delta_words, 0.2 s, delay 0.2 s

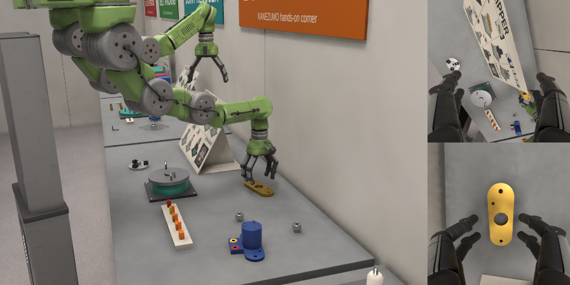R 146 597 1469, 0 100 0, -87 0 -49, 70, tips 18 -43 146, 18 43 147, -18 43 147, -18 -43 147. L -34 283 1763, 0 100 0, 99 0 -12, 126, tips 18 74 147, 18 -74 147, -18 -74 147, -18 74 147. Base. Camera 645, -1 30 95, 100 3 0

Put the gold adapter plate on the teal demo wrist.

R left 4 down 28 near 5 cw 1 open 1t500500500i500500500m500500500r500500500 L near 1 B500500500
